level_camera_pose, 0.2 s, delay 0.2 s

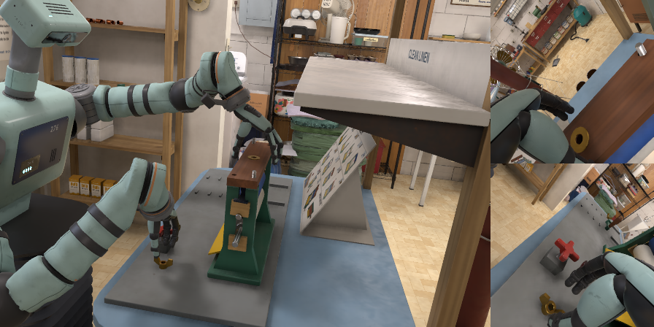R -135 443 783, 0 100 0, 29 0 96, 37, tips 13 14 105, 18 64 106, 3 64 106. L 44 267 890, 1 100 2, -98 0 18, 76, tips 13 5 105, 18 -84 105, 3 -83 105. Base. Camera 504, 2 30 95, 100 -8 0
R466611446500600500529500596037t500500500i500500500m500500500 L511567473501600502402500518076t500500500i500500500m500500500 B500500500

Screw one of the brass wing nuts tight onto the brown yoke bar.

R467618446500600500529500596037 L511556472501600503402500518076
